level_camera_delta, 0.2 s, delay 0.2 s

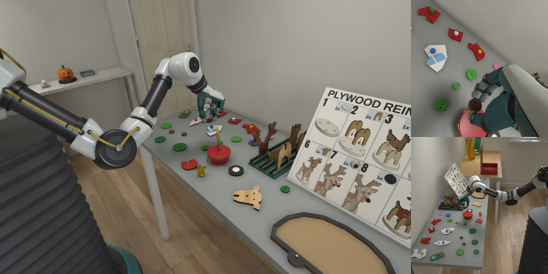R -17 371 784, -10 99 -4, 79 10 60, 21, tips 15 28 125, 24 63 125, 6 65 125, -10 40 63, -22 40 57. Base. Camera 1297, -4 50 87, 100 8 0

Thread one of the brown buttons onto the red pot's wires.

R518482470501463500485t500504500i500498500m500500500r500500500l500500501 B500500500
